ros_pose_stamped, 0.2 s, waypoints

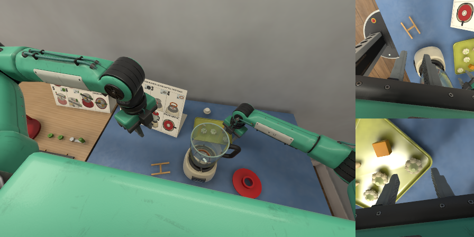R 553 -196 872, 0 0 -100, -63 -77 0, 57. L 339 172 1168, 0 -2 -100, 90 -43 1, 28. Base. Head 12 54. Camera 127 15 1569, 57 12 -82, 20 -98 0
right_pose: {position: {x: 0.5529, y: -0.1956, z: 0.8718}, orientation: {x: -0.941, y: 0.337, z: 0.001, w: 0.000}}
right_gripper: {position: 0.0572}
left_pose: {position: {x: 0.3387, y: 0.1721, z: 1.1676}, orientation: {x: 0.844, y: 0.536, z: -0.003, w: 0.007}}
left_gripper: {position: 0.0282}
base: {forward: 0.0000, left: 0.0000, turn_left: 0.000}
head: {pan: 0.201, tilt: 0.951}

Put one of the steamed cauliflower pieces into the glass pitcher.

right_pose: {position: {x: 0.5537, y: -0.1946, z: 0.8589}, orientation: {x: -0.932, y: 0.362, z: 0.001, w: 0.000}}
left_pose: {position: {x: 0.3386, y: 0.1719, z: 1.1676}, orientation: {x: 0.844, y: 0.536, z: -0.003, w: 0.007}}
base: {forward: 0.0000, left: 0.0001, turn_left: 0.000}
head: {pan: 0.204, tilt: 0.950}
